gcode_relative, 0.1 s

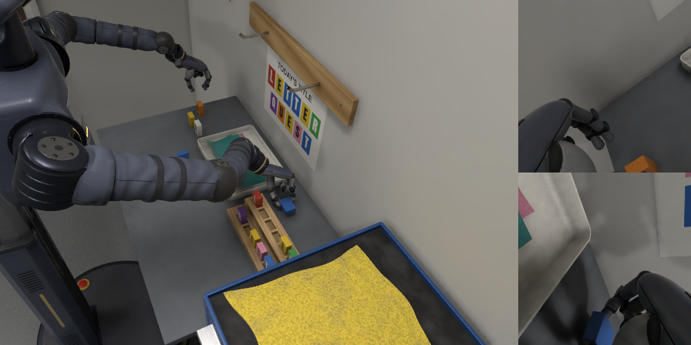R 620 -86 36, 2 -61 -79, 100 3 0, 19, tips 15 23 124, 15 69 125, 6 45 62, -10 43 56, -22 42 51. L 522 476 122, 0 0 -100, -100 -5 0, 32, tips 15 -23 124, 24 -71 125, 6 -71 126, -10 -40 66, -21 -39 59. Base. Camera 179 -794 1011, 30 63 -72, 92 -40 4

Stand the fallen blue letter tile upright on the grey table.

T1 G91 G1 X0.1 Y-0.3 Z13.0 A1.3 B0.9 C0.9 S3.1
T2 G91 G1 X0.0 Y0.0 Z0.0 A0.0 B0.0 C0.0 S31.8
